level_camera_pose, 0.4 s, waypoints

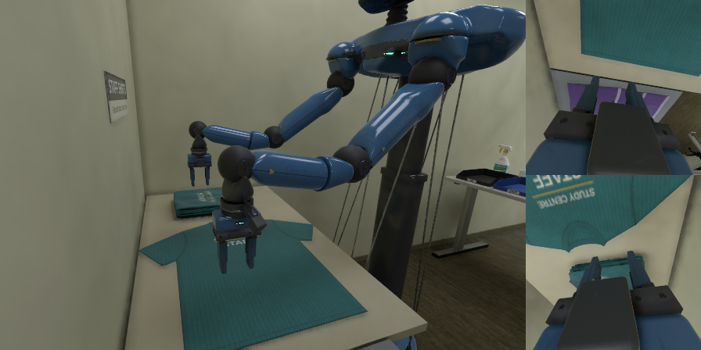R -260 352 1113, 0 100 0, -94 0 -34, 50. L -48 349 522, 0 100 0, 94 0 34, 50. Base. Camera 571, 1 27 96, 100 -3 0
R435588528500600500406500466050 L488587380500600500594500534050 B500500500

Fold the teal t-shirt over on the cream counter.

R435613528 L488612380
